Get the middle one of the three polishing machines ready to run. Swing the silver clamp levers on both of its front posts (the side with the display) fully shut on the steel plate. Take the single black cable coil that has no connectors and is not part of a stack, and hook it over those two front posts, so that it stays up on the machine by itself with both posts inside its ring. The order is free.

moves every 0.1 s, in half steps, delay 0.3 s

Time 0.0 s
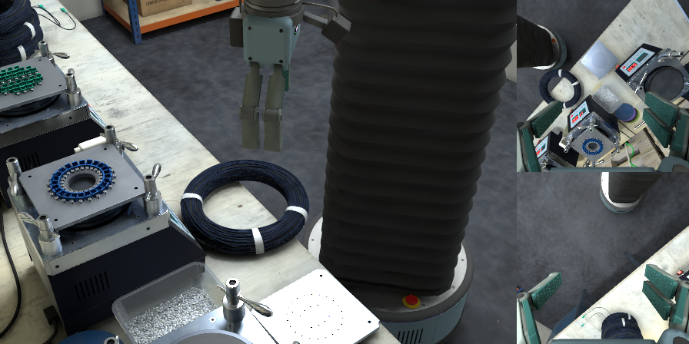C539 R467623661501600500479500402120e523585648 L504615416500600500479500402120e541556463

hold
L503502500499502499500
L507512499496510493500
L514528497491522486500
L520544494486538477500
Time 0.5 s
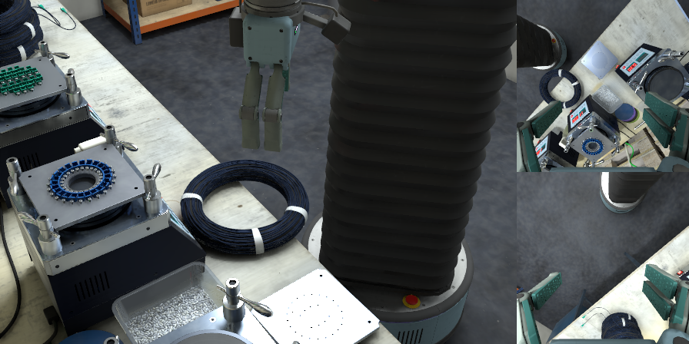C539 R467624661501600500479500402120e523585648 L504615416500600500479500402120e541556463

L520554491481558470500
L510560490474576466500
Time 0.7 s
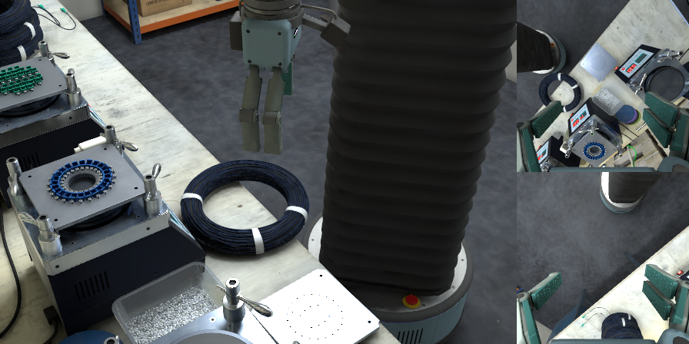C539 R467623661501600500479500402120e523585648 L505617416504600498474499404120e542556463

L487558493470592468500
L456550502467606473500
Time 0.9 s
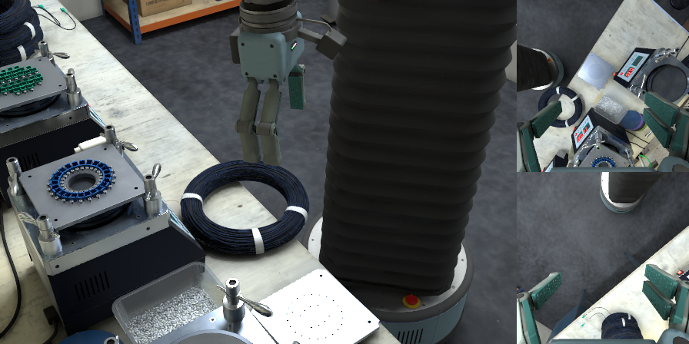C539 R467623661501600500479500402120e523585648 L507622415512599491458497409120e543557462

L425540519466616480500
L390530546466624489500
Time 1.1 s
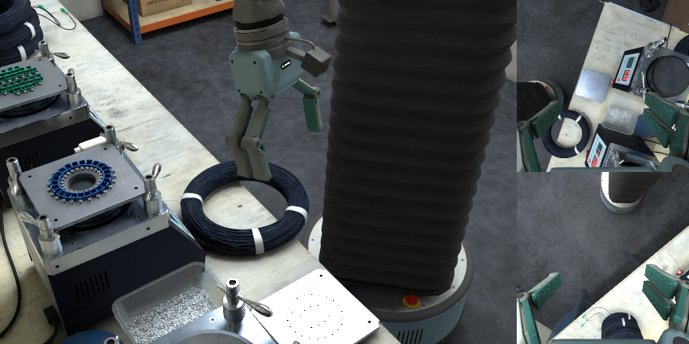C539 R467623661501600500479500402120e523585648 L508629414520595476432496427120e544559461

L369514578467624499500e516532496
L362498608469618509500e520544494
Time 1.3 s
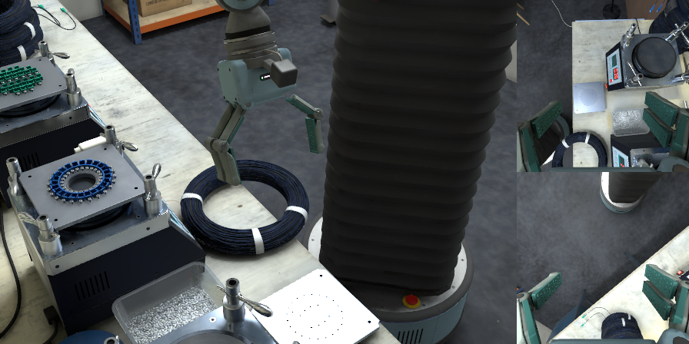C539 R467623661501600500479500402120e523585648 L502634414516589458408498461120e545562461

L369480626472606517500e518540496
L392470632475592520500e513530499
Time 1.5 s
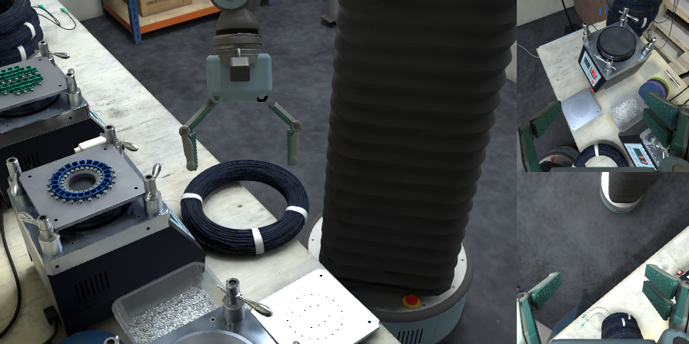C539 R467623661501600500479500402120e523585648 L490636420497583444400500507120e546564460

L416464622480574523500e510524499
L444470596486554520500
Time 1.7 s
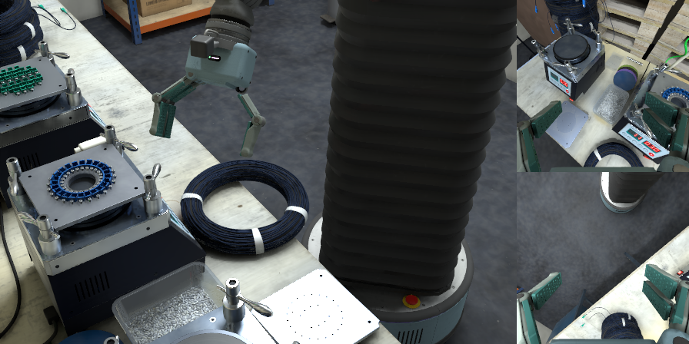C539 R467624661501600500479500402120e523585648 L476635433469575442412501547120e548568460

L466480562492534514500
L485494527
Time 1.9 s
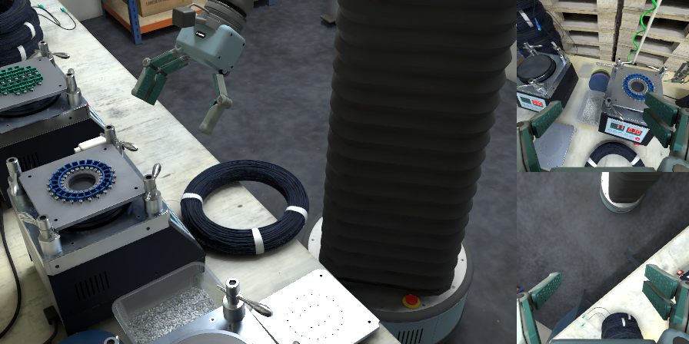C539 R467623661501600500479500402120e523585648 L465631447447568448431501572120e550571459

hold
L497500500501502501500
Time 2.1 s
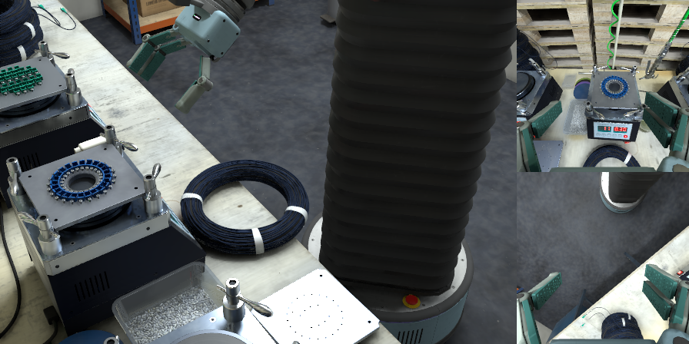C539 R467623661501600500479500402120e523585648 L461628456435562455444501583120e550573459

hold
L499502499500500500460
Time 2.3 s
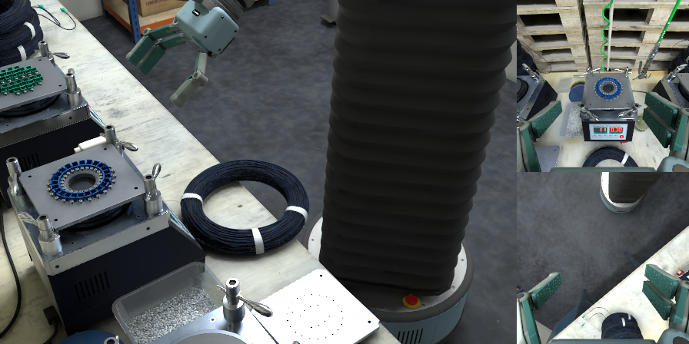C539 R467624661501600500479500402120e523585648 L460627458433560457446501584120e551575459

L489518489503498497460
L476542485506500491460
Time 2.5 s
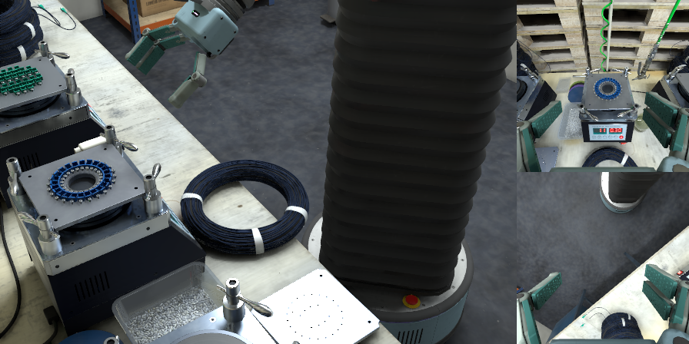C539 R467623661501600500479500402120e523585648 L459627458432560457447501585120e551575459

L467558487507500490460
L466562489507500490460
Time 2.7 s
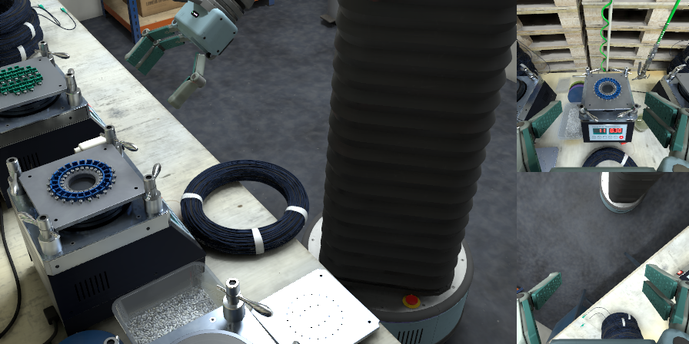C539 R467624661501600500479500402120e523585648 L459628458433561457447501585117e551576459

L472560492506500491460
L477556494503500494460
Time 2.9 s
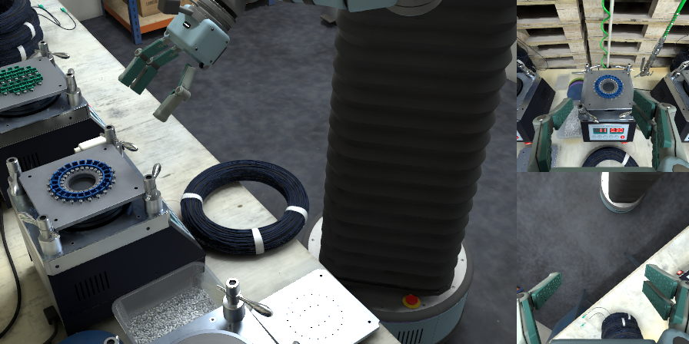C539 R467623661500600500479500402120e523585648 L456633456436565459447501585083e552589462

L487552496503500497462
L493548496
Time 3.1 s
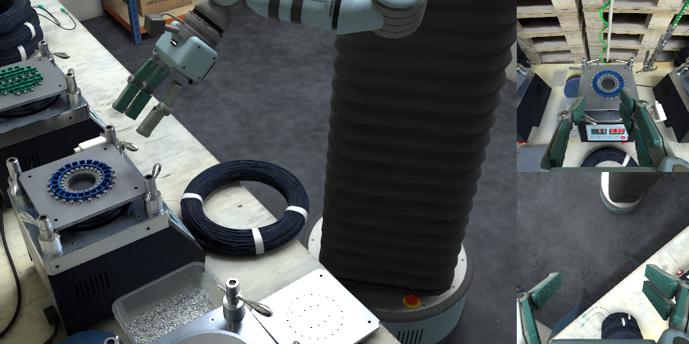C539 R467623661500600500479500402120e523585648 L452640454438569461447500585047e549601468

L501542487500500500500
L508536477
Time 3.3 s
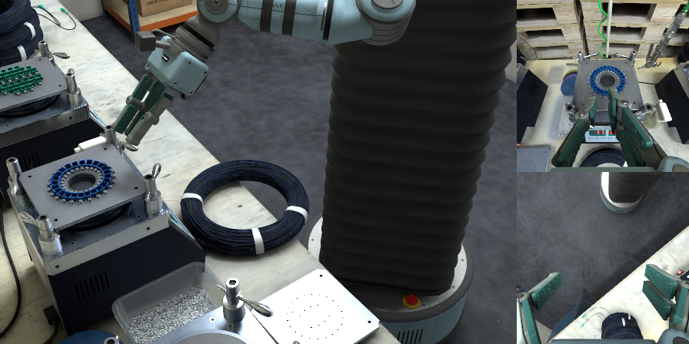C539 R467624661501600500479500402120e523585648 L450646454440571462447500585008e546606473

L520530477
L532522481
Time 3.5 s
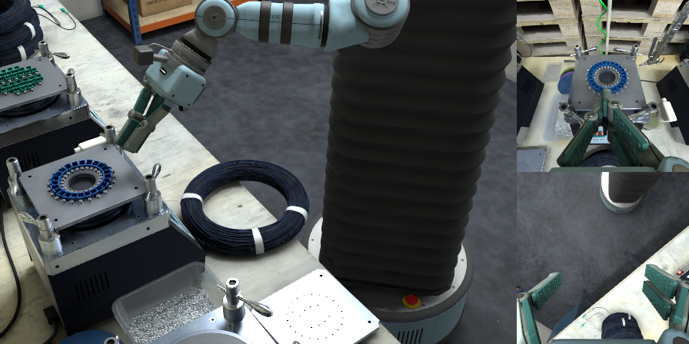C539 R467624661501600500479500402120e523585648 L449651453440571463447500585000e544609476

L545514488
L552510493
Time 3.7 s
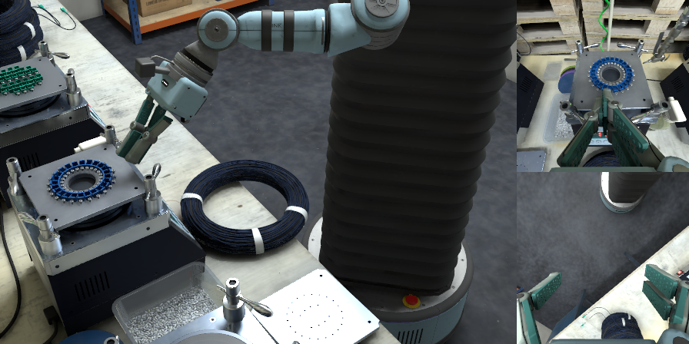C539 R467624661501600500479500402120e523585648 L450655451440571463447500585000e544610477

L552508484
L549504473
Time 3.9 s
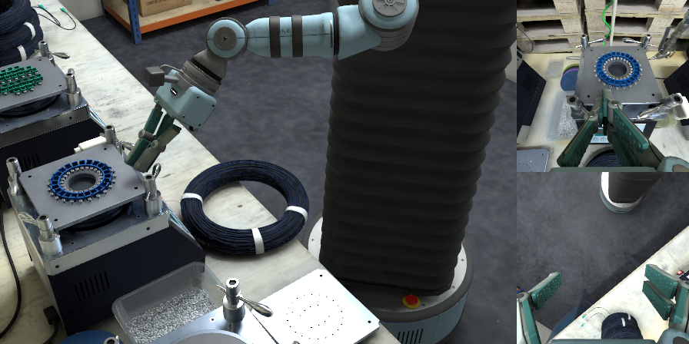C539 R467624661501600500479500402120e523585648 L454657449440571463447500585000e547609475

L538502467
L531504466
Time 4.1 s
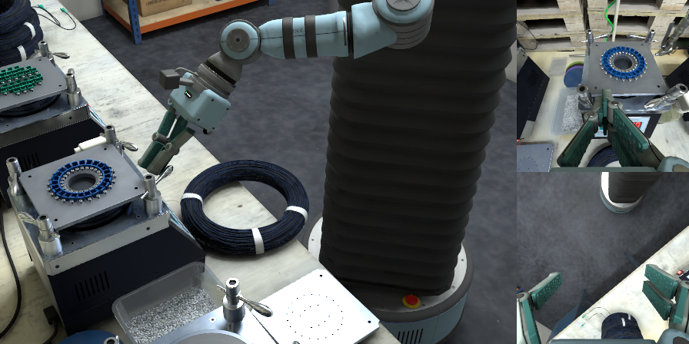C539 R467624661501600500479500402120e523585648 L460658448440570462447500585000e552607471

L522500469
L515498476
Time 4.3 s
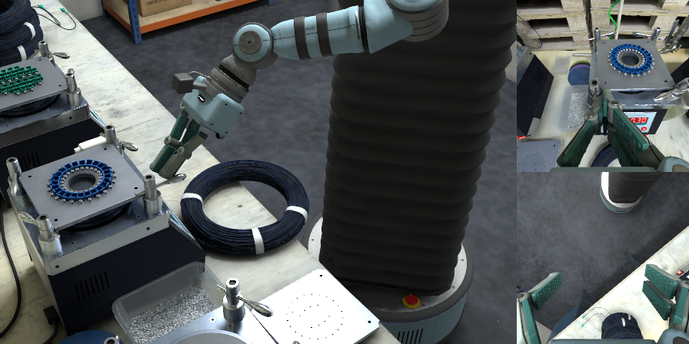C539 R467624661501600500479500402120e523585648 L464658445439570463448500585000e556601467

L508498486
L504500490
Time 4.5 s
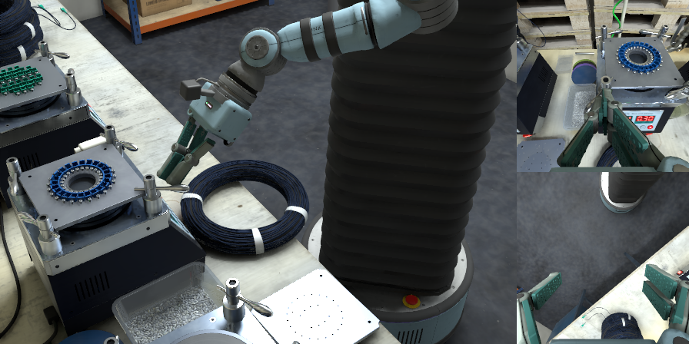C539 R467624661501600500479500402120e523585648 L467658442440571463447500585000e558597464

R501498499 L492498514
R501498496 L475496543
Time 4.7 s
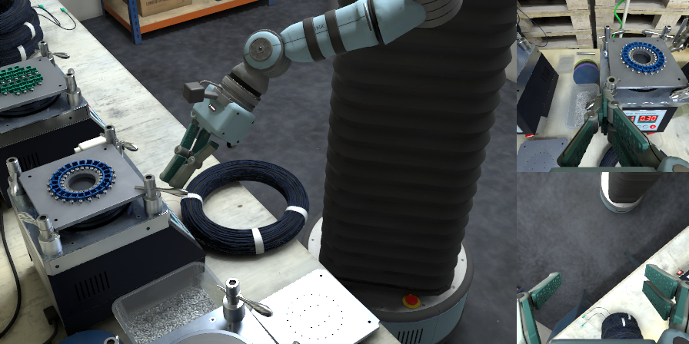C539 R467624661501600500479500402120e523585648 L468658440439571463448499585000e558594463

L449492545
L428490536
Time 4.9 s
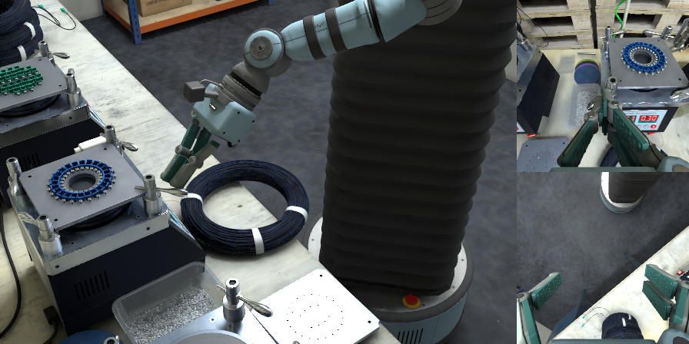C539 R467624661501600500479500402120e523585648 L468657440440571463447500585000e558594463

R499502504 L420490530
L424490526
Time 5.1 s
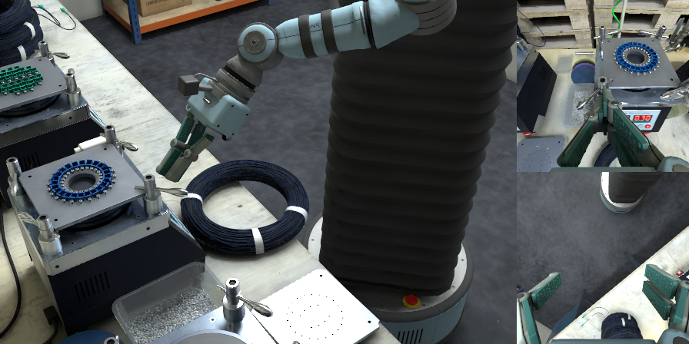C539 R467623660501600500479500402120e523585648 L464657445440571463447500585000e557598464

L438492531
L451498541
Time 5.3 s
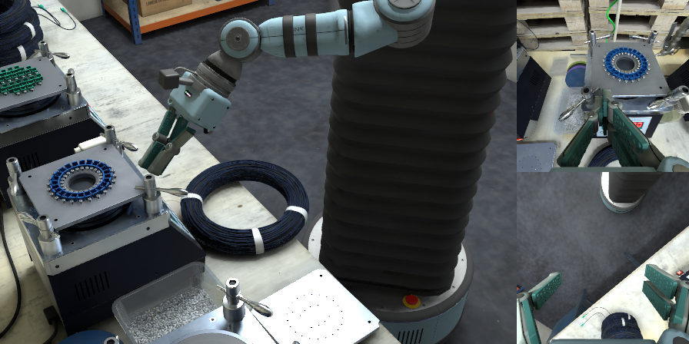C539 R467623661500600500479501402120e523586648 L456656448441571463447500585000e552605470

L471502544
L493506544
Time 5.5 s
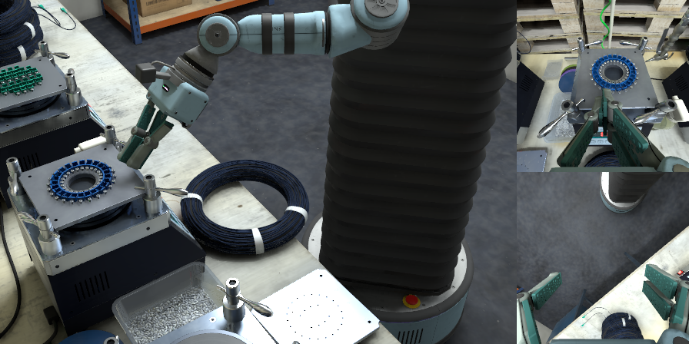C539 R467624661501600500479500402120e523585648 L448655451441572463447500585000e544610477

L512510545
R501498501 L523512545
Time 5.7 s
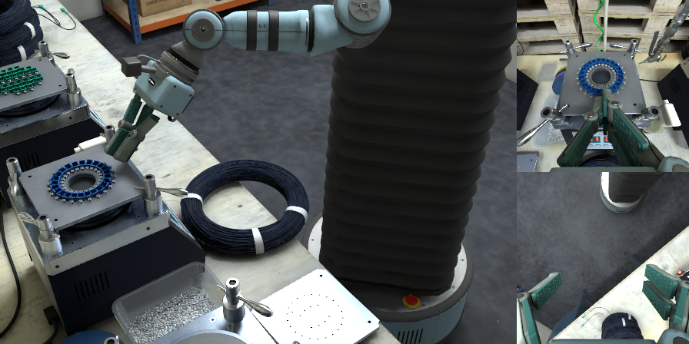C539 R467624661501600500479500402120e523585648 L443655456441572463447500585000e539613482

L521512549
L512510551
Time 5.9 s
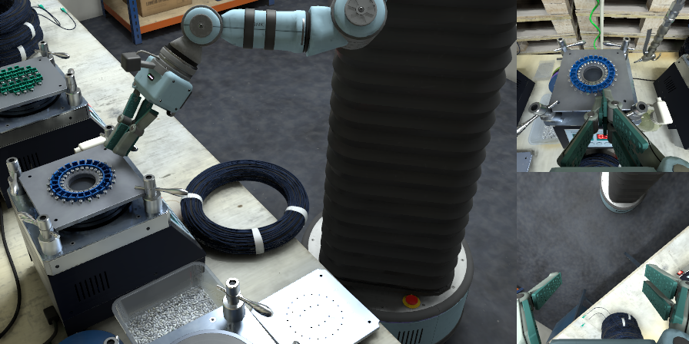C539 R467624661501600500479500402120e523585648 L443656460440571462447500585000e538615485

L497506554
L486502551
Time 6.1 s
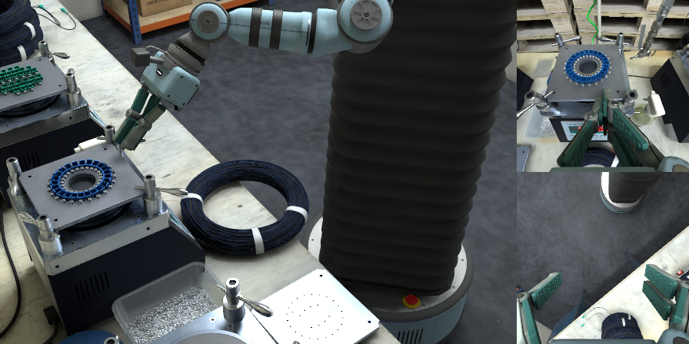C539 R467623661501600500479500402120e523585648 L446657465440571462447500585000e540617486

L480500545
L479500535
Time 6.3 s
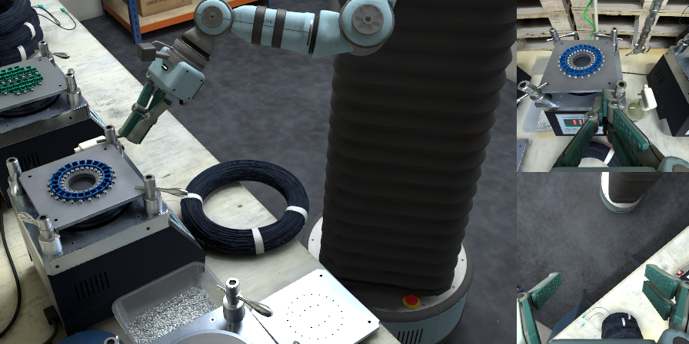C539 R467623661501600500479500402120e523585648 L447658471440571462447500585000e542620488

L480500526
L483500517
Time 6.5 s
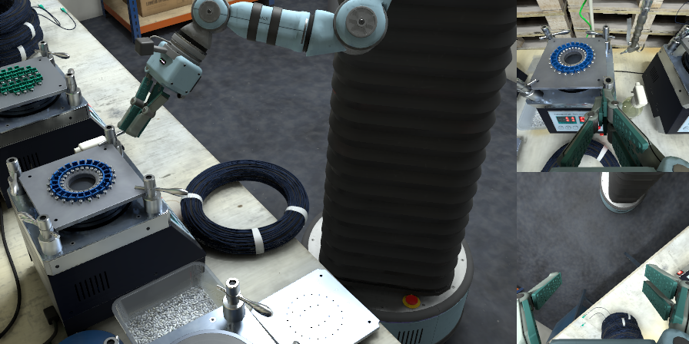C539 R467623661501600500479500402120e523585648 L445658476440571462447500585000e540622492

L489498511
hold
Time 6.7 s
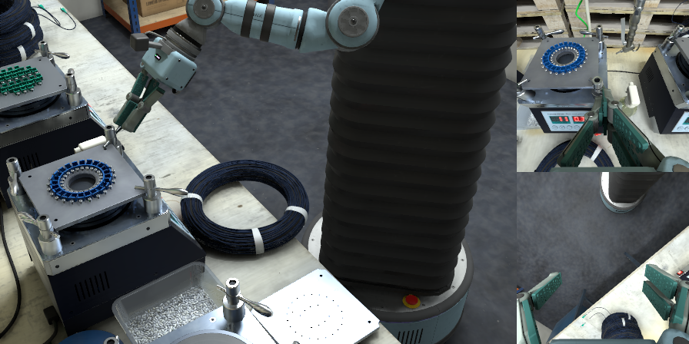C539 R467623661501600500479500402120e523585648 L443658480441571462447501585000e538623496

hold
hold
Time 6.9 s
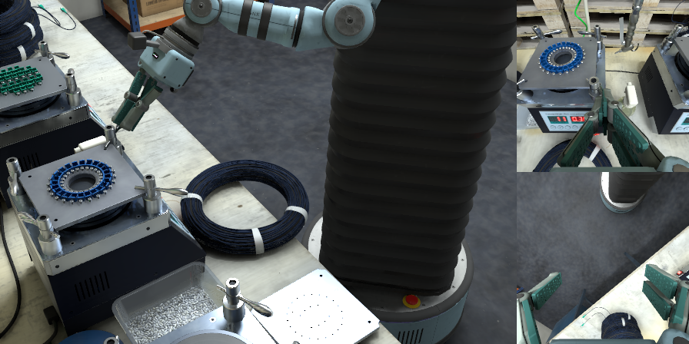C539 R468623661500600500479500402120e523585648 L442658480441571462446501584000e536623498

L517498514504500507500
L545496520510498513540
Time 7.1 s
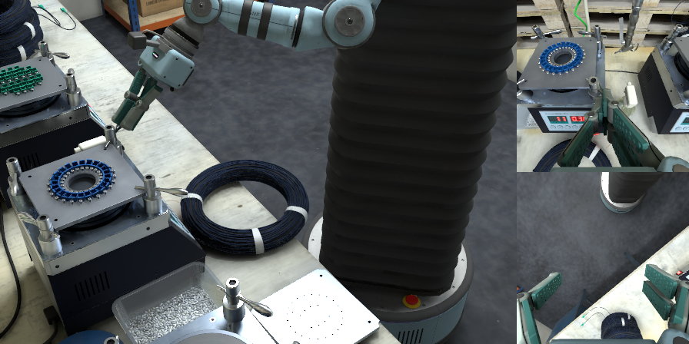C539 R468623660500600500479501402120e523585648 L442658480441571462446501584000e536623499

L568500517516496515540
L578504512521494521540
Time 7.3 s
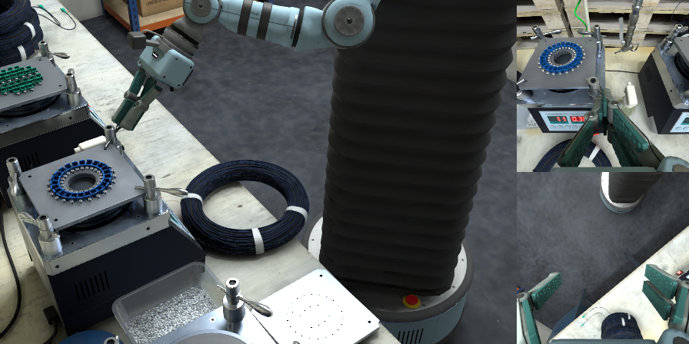C539 R468623661500600500479500402120e523585648 L442658481441571462446501584000e536623499

L579510508527492524540
L571512502528492525540
